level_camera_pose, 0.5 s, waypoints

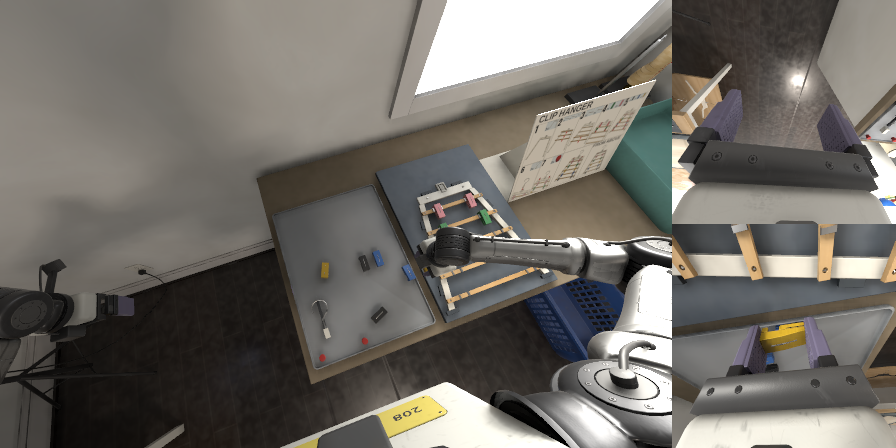R 265 723 159, -1 100 0, 33 0 -94, 47. L -518 589 13, 0 100 0, 95 0 31, 94. Base. Head -18 69. Camera 800, 0 93 36, 100 0 0
R566681290499600500533500406047 L370647253500600500595500531094 B500500500 E500500

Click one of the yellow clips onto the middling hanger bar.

R591684300500600501532501405035
